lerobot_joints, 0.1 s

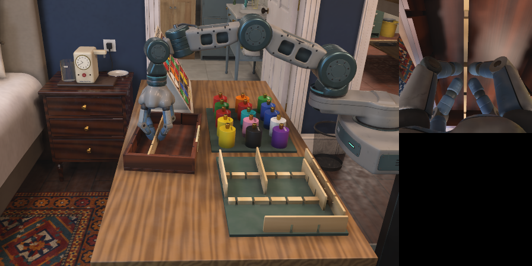R joints 13 -10 61 47 -14 71 -118, 754 -20 44, 1 8 -100, -64 77 6, 22, tips 0 -20 157, 20 0 157, 0 20 157, -20 0 157. Torso joints 594. Base. Camera 684 1111 585, -5 -90 -43, -100 4 2
{"j1.pos": 12.7, "j2.pos": -10.2, "j3.pos": 61.4, "j4.pos": 46.9, "j5.pos": -14.4, "j6.pos": 70.6, "j7.pos": -118.3, "grip.pos": 13, "thumb_x.pos": 0.0, "thumb_y.pos": -20.4, "thumb_z.pos": 156.6, "index_x.pos": 20.4, "index_y.pos": 0.0, "index_z.pos": 156.6, "middle_x.pos": 0.0, "middle_y.pos": 20.2, "middle_z.pos": 156.7, "ring_x.pos": -19.9, "ring_y.pos": 0.0, "ring_z.pos": 156.8, "t1.pos": 594.3, "forward.pos": 0.0, "left.pos": 0.0, "turn_left.pos": 0.0}

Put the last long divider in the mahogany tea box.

{"j1.pos": 12.7, "j2.pos": -10.1, "j3.pos": 61.2, "j4.pos": 46.8, "j5.pos": -14.7, "j6.pos": 70.9, "j7.pos": -118.0, "grip.pos": 15, "thumb_x.pos": 0.0, "thumb_y.pos": -21.2, "thumb_z.pos": 156.7, "index_x.pos": 21.3, "index_y.pos": 0.0, "index_z.pos": 157.3, "middle_x.pos": 0.0, "middle_y.pos": 21.3, "middle_z.pos": 156.9, "ring_x.pos": -22.2, "ring_y.pos": 0.0, "ring_z.pos": 157.3, "t1.pos": 594.3, "forward.pos": 0.2, "left.pos": 0.0, "turn_left.pos": 0.0}
